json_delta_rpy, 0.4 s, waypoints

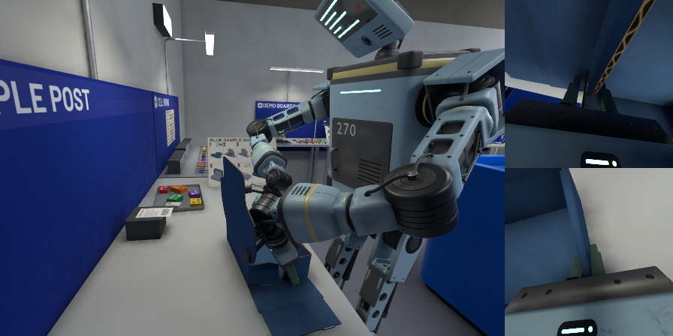R 393 -107 20, 45 0 -89, 0 -100 0, 9. L 365 142 19, -39 1 -92, -2 -100 0, 30. Base. Camera 658 644 460, -31 -92 -25, -95 32 3

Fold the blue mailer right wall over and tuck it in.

{"right": {"position": {"x": 0.5, "y": -1.3, "z": -1.0}, "rotation": {"roll": -0.3, "pitch": -1.4, "yaw": -0.4}, "grip": 0.00}, "left": {"position": {"x": 6.2, "y": 19.8, "z": 93.4}, "rotation": {"roll": -0.1, "pitch": -11.3, "yaw": -0.1}, "grip": 0.00}, "base": {"forward": -0.1, "left": -0.2, "turn_left": 0.0}}
